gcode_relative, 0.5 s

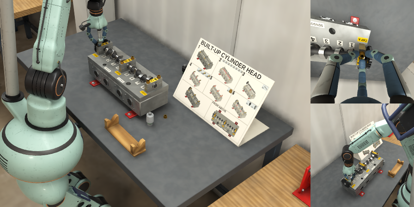R 362 275 1016, 3 6 -100, 32 95 6, 18, tips 0 -17 147, 14 9 147, -15 8 147. Base. Camera -476 -1208 1988, 49 61 -62, 79 -62 1

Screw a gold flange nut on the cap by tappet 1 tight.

G91 G1 X0.0 Y0.0 Z0.3 A-2.9 B-1.7 C60.3 S17.6
